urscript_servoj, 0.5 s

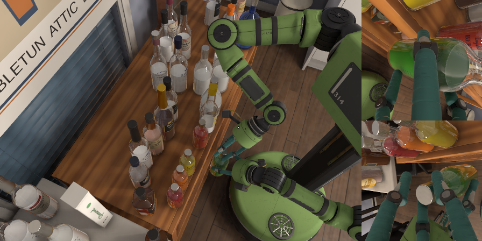R joints 83 30 -125 135 -164 88 149, 421 -94 186, 70 3 -72, -32 -88 -35, 31. L joints 9 14 -48 103 -154 52 -104, 406 -85 78, 36 -63 -68, 34 -59 73, 65. Torso joints 798. Camera 682 211 1071, -17 -46 -87, -94 35 0
servoj([1.4492, 0.5219, -2.1799, 2.3518, -2.8622, 1.5389, 2.6026]) # right
rq_move(177) # right
servoj([0.1540, 0.2468, -0.8300, 1.7919, -2.6840, 0.9069, -1.8106]) # left
rq_move(92) # left
set_torso([0.798])

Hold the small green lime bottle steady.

servoj([1.4506, 0.5226, -2.1783, 2.3538, -2.8601, 1.5400, 2.6016]) # right
rq_move(124) # right
servoj([0.1482, 0.2473, -0.8300, 1.7941, -2.6919, 0.8997, -1.8104]) # left
rq_move(116) # left
